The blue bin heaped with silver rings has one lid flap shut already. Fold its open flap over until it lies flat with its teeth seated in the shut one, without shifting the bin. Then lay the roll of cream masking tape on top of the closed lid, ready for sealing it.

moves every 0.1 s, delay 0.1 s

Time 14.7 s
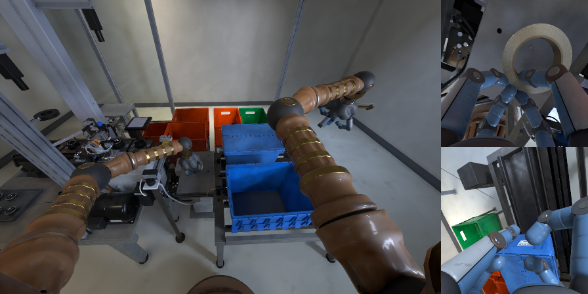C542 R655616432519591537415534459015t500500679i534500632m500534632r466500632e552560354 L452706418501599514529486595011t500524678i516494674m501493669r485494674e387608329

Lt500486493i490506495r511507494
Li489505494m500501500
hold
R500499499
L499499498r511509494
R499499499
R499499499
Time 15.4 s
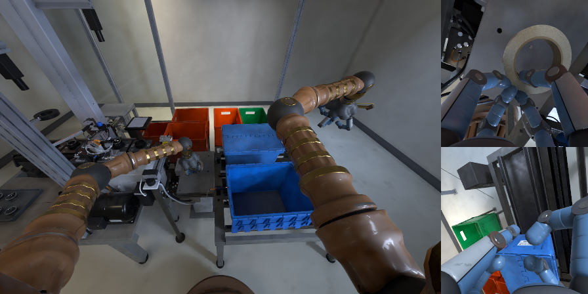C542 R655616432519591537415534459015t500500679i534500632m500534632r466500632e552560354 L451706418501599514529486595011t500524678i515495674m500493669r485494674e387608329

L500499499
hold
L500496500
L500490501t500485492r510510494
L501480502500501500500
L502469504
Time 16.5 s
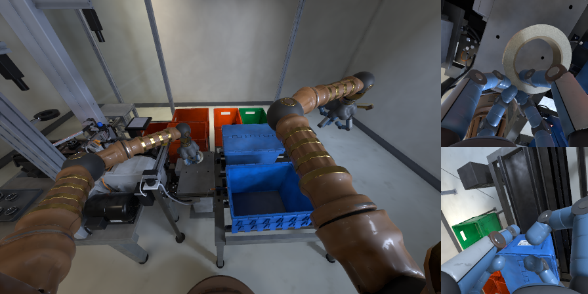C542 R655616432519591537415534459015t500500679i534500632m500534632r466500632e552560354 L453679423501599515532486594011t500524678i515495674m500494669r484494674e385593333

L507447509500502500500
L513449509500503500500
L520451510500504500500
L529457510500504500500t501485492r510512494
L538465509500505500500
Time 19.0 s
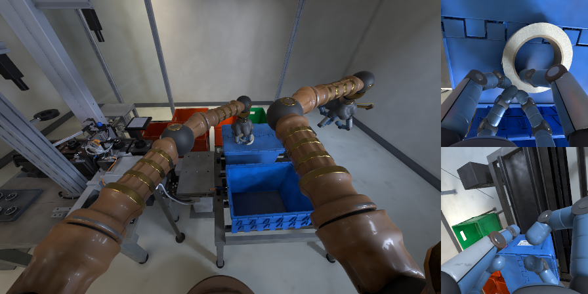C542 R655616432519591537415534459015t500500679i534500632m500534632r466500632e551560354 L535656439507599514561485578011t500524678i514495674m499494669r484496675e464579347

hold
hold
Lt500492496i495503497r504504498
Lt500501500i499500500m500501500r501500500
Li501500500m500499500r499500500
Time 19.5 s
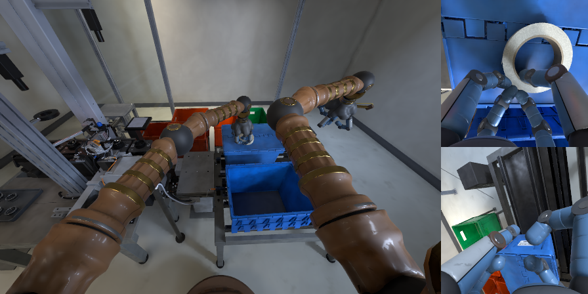C542 R655616432519591537415534459015t500500679i534500632m500534632r466500632e551560354 L535656439507599514561484577011t500524678i515495674m499494669r484495675e464579347

L499499497t500501500i502500500m500498500r498500500
Lt500501499i502500499m500497500r497501499
Lt500502500i503500500m500496501r497501500
Lt500509500i512503503m500484506r488502502
Lt500514500i521504504m500474508r481503503
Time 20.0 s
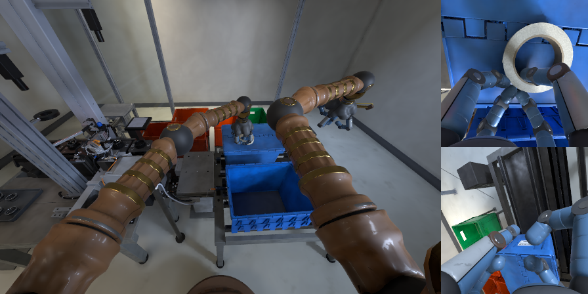C542 R655616432519591537415534459015t500500679i534500632m500534632r466500632e551560354 L535656439507599514561484578018t500528678i518494674m499490669r480496675e464579347

Lt500516500i524505504m501470508r478503503
Lt500509500m501477505
Lt500504500r490502501
Lm500494501
L498496498i502501500
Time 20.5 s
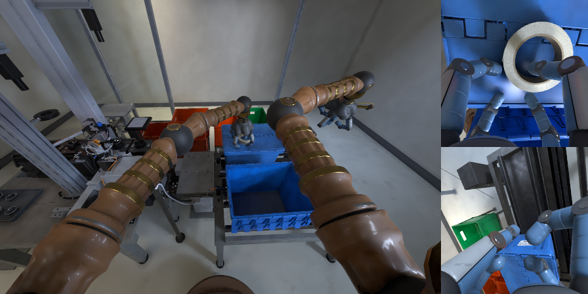C542 R655616432519591537415534459015t500500679i534500632m500534632r466500632e551560354 L535656439507599515561484577067t500544679i543499679m500458678r457500678e464579347

L498492497m500498500
L498483496
L497474496
L491467497
L481464499501499500500
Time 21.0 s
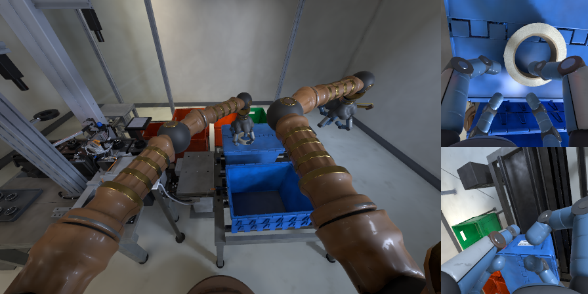C542 R655616432519591537415534459015t500500679i534500632m500534632r466500632e551560354 L535650439507599515561484577069t500544679i545500679m500456678r455500679e461576348

L468469503502498500500
L458479507502497499500
L453487508502497499500
L452489509503497500500
L453488509503497500500
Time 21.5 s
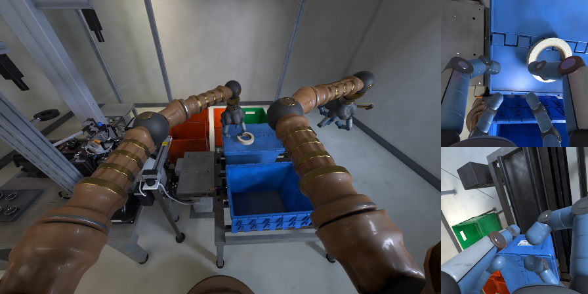C542 R655616432519591537415534459015t500500679i534500632m500534632r466500632e551560354 L517636442507598519558481579069t500545679i545500679m500455678r455500679e442570350

Re505503501 L453488509503497499500e469502498
L453489509503496499500
L453490509503496500500
L456490508503497500500
L462491506502498500500
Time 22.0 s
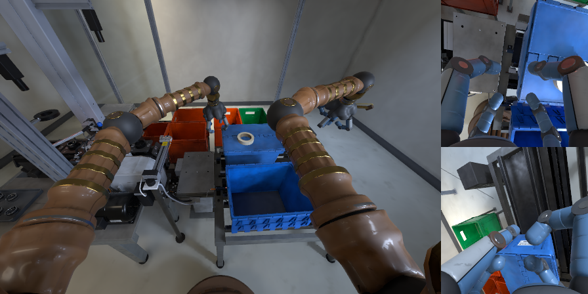C542 R655617432519591537415534459015t500500679i534500632m500534632r466500632e551560354 L490630448506596526552475581069t500545679i545500679m500455678r455500679e417568348

L472493504501498500500
L482495503501498500500
L491497501
L496498499
hold
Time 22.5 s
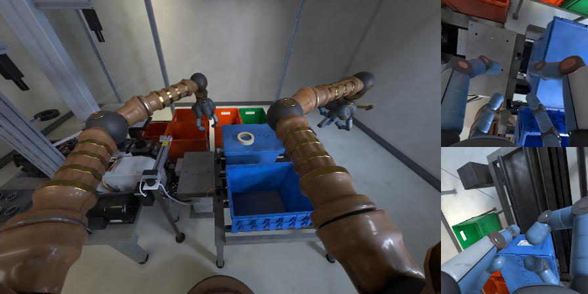C542 R655617432519591537415534459015t500500679i534500632m500534632r466500632e551560354 L479628451505596528550473582070t500545679i545500679m500455678r455500679e412567347

hold
hold
hold
hold
L499499499
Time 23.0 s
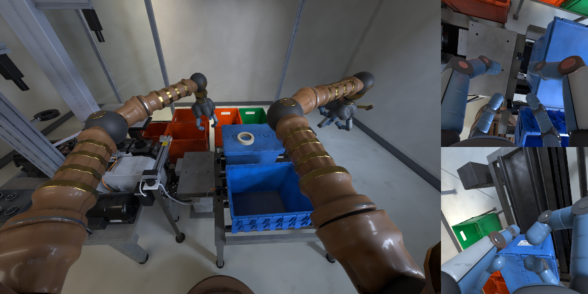C542 R655617432519591537415534459015t500500679i534500632m500534632r466500632e551560354 L479628451505596528550473582070t500545679i545500679m500455678r455500679e412567347

hold
hold
hold
hold
hold
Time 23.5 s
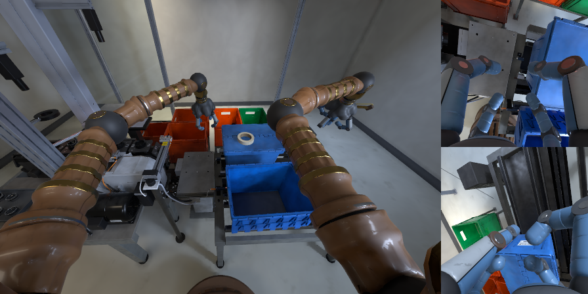C542 R655617432519591537415534459015t500500679i534500632m500534632r466500632e551560354 L479628451505596528550473582070t500545679i545500679m500455678r455500679e412567347

done
